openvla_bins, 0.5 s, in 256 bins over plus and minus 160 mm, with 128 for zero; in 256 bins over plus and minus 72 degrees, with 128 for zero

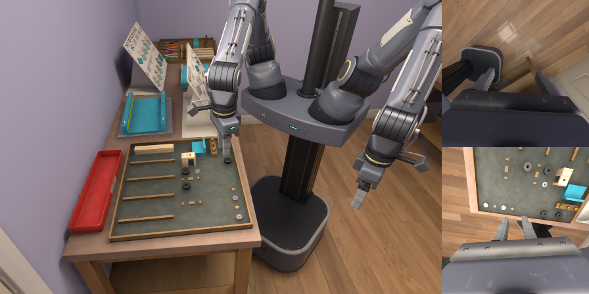R 9 1 839, 0 78 63, -35 -59 73, 28. L 383 124 767, -1 78 63, -60 50 -63, 90. Base. Camera 713, 0 -78 -62

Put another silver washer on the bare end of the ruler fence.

154 201 144 128 127 128 66 128 128 128 128 128 128 208 128 128 128
